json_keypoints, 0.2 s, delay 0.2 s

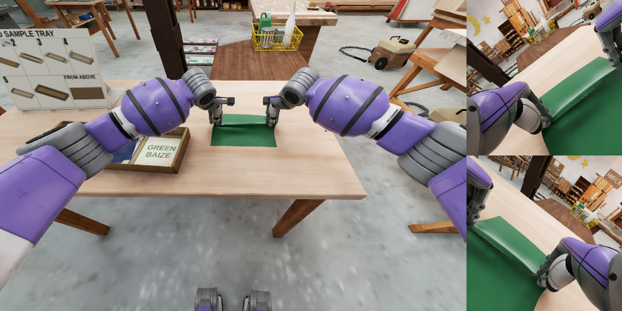R 658 -118 880, 1 2 -100, 99 13 1, 0, tips 14 35 125, 22 49 125, 3 49 126, -13 47 121. L 649 83 878, 1 -2 -100, -100 5 -1, 0, tips 15 -42 123, 22 -50 125, 2 -47 125, -13 -47 122. Base. Camera 171 3 1275, 62 3 -79, 4 -100 0
{"right": {"points": [657.6, -120.4, 999.7, 648.5, -119.6, 879.6, 668.4, -117.0, 879.8], "thumb": [14.3, 34.7, 125.0], "index": [22.0, 49.1, 125.3], "middle": [2.8, 49.3, 126.1], "ring": [-12.9, 46.9, 121.4]}, "left": {"points": [647.9, 84.9, 998.4, 638.7, 83.3, 878.3, 658.7, 82.3, 878.5], "thumb": [15.3, -41.7, 123.4], "index": [22.2, -49.6, 125.5], "middle": [2.3, -47.1, 125.4], "ring": [-12.7, -46.9, 122.1]}, "base": [0.0, 0.0, 0.000]}

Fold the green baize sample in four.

{"right": {"points": [657.5, -120.0, 1005.2, 648.2, -119.2, 885.2, 668.1, -116.6, 885.3], "thumb": [19.1, 70.6, 108.3], "index": [18.6, 29.1, 115.0], "middle": [4.6, 38.7, 120.0], "ring": [-12.8, 46.7, 121.3]}, "left": {"points": [647.8, 85.8, 1005.1, 638.6, 84.3, 885.0, 658.6, 83.3, 885.1], "thumb": [19.4, -70.2, 108.9], "index": [18.9, -31.0, 116.1], "middle": [5.1, -37.7, 120.3]}, "base": [0.0, -0.1, 0.000]}
